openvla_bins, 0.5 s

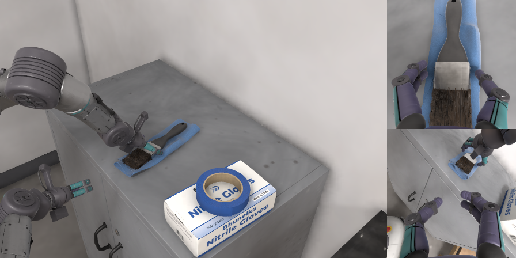R -241 128 802, 38 -9 92, 85 -37 -38, 23, tips 0 -18 96, 8 17 96, -8 17 97. L -114 42 966, 38 25 89, 76 46 -46, 62, tips 0 37 96, 8 -36 97, -8 -36 97. Camera 662, 1 -78 -62

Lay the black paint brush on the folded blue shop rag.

128 128 128 128 128 128 72 128 128 128 128 128 128 128 128 128 126 117 115 128 128 128 189 128 128 128 128 128 128 128 128 128
